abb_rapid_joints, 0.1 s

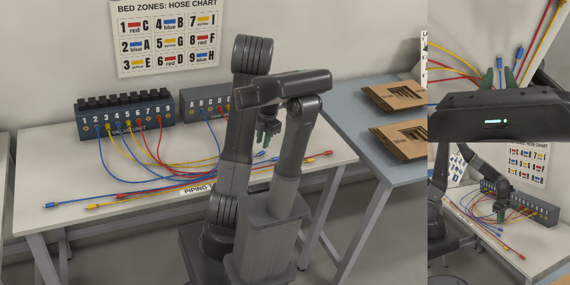R joints 31 26 101 0 53 41, 372 -261 63, 0 0 -100, -95 -32 0, 25. Torso joints 405. Base. Camera -611 331 1006, 71 -28 -65, -33 -94 6
MoveAbsJ [30.6,26.1,101.0,0.0,53.1,40.6], vmax, fine, tool0;
g_MoveTo 24.8;
Set_torso [405.0];
Set_base [0.0,0.0,0.0];

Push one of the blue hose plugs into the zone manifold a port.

MoveAbsJ [30.7,26.9,101.6,0.0,51.7,40.5], vmax, fine, tool0;
Set_base [0.2,0.0,0.0];
